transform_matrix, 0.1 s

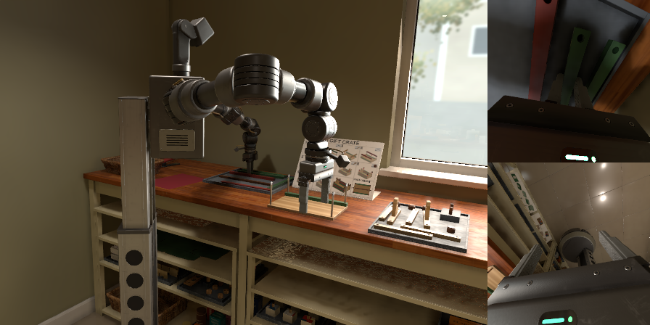R 436 -454 209, 0 0 -100, -70 -71 0, 110. L 412 790 23, 4 5 -100, 55 83 7, 21. Base. Camera 131 -1433 515, 11 98 -19, 99 -10 3
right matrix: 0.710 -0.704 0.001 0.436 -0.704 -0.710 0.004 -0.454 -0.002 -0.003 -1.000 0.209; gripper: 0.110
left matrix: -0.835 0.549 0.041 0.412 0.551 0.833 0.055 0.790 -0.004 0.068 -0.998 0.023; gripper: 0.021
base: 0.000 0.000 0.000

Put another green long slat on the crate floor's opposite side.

left matrix: -0.835 0.549 0.040 0.411 0.550 0.833 0.055 0.791 -0.003 0.068 -0.998 0.034; gripper: 0.000
